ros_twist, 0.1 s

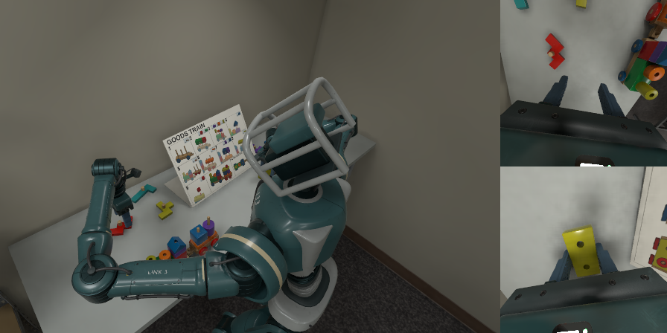R 318 -395 15, 0 0 -100, 100 -3 0, 44. L 510 229 165, 0 0 -100, -98 20 0, 58. Base. Camera -111 532 938, 37 -65 -66, -83 -55 8

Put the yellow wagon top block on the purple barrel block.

right_twist: {linear: {x: 0.003, y: 0.003, z: 0.093}, angular: {x: 0.00, y: 0.00, z: 0.00}}
right_gripper: {position: 0.035}
left_twist: {linear: {x: 0.000, y: 0.000, z: 0.000}, angular: {x: 0.00, y: 0.00, z: 0.00}}
left_gripper: {position: 0.058}
cmd_vel: {linear: {x: 0.000, y: 0.000}, angular: {z: 0.00}}
